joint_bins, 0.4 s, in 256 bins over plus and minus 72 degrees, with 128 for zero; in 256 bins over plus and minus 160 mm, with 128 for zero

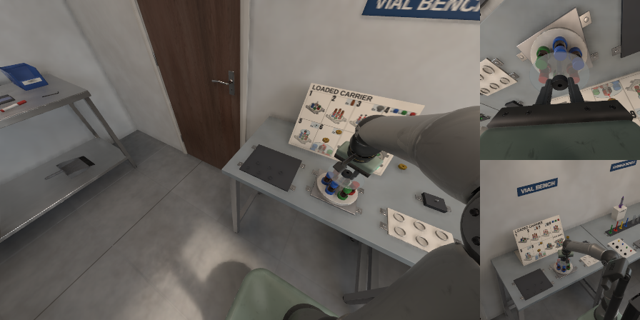R joints -40 7 -32 114 -8 45 37, 509 41 112, 29 -13 -95, 40 92 0, 30. Torso joints 405. Base. Camera 2 191 557, 60 35 -72, 50 -86 0

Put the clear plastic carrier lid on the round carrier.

129 130 128 131 129 123 128 51 128 128 128 128
